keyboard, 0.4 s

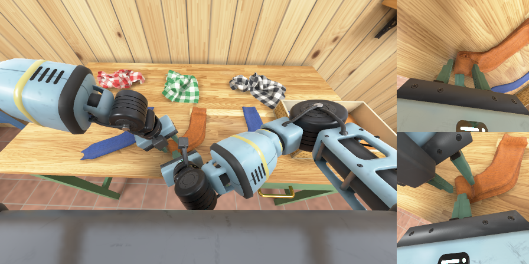R -79 423 200, -36 62 70, 89 0 45, 0. L -98 414 233, 26 96 13, 85 -29 44, 45. Base. Head 0 55. Camera 1245, 0 82 57, 100 0 0

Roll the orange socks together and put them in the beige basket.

L> d2 f7 w2 k1 j1
